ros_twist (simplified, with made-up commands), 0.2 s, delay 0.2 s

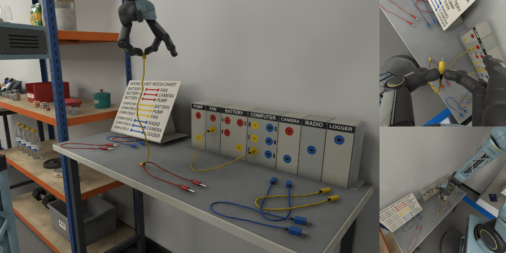R 464 -241 412, 38 4 -92, 52 -83 18, 6, tips 0 -18 159, 30 95 177, 0 11 161, -30 94 176. Base. Camera -469 -713 412, 92 31 -24, 32 -95 -1

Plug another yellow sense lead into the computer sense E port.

twist: {linear: {x: 0.006, y: -0.023, z: 0.048}, angular: {x: 0.01, y: 0.00, z: -0.21}}
gripper: {position: 0.000}
thumb: {thumb_x: 0.000, thumb_y: 0.000, thumb_z: 0.000}
index: {index_x: 0.000, index_y: 0.000, index_z: 0.000}
middle: {middle_x: 0.000, middle_y: 0.000, middle_z: 0.000}
ring: {ring_x: 0.000, ring_y: 0.000, ring_z: 0.000}
cmd_vel: {linear: {x: 0.000, y: 0.000}, angular: {z: 0.00}}
